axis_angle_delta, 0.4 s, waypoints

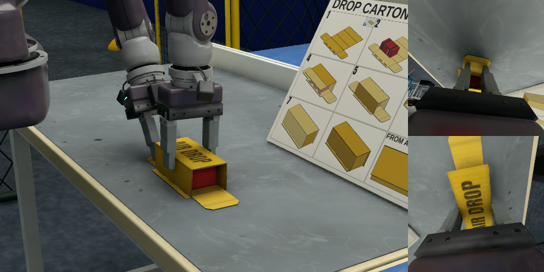R 387 -19 38, -6 0 -100, -100 3 6, 62. L 392 83 19, 1 -50 -86, 100 1 0, 27. Base. Camera -74 -965 416, 44 84 -31, 88 -47 -3

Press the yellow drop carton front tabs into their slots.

right position: -0.1 0.0 -0.3; rotation: -0.35 -0.49 0.80 0.7; gripper: 6.1
left position: 0.0 -0.1 -0.4; rotation: 0.54 -0.21 0.81 0.1; gripper: 2.6
base: 0.0 0.0 0.0
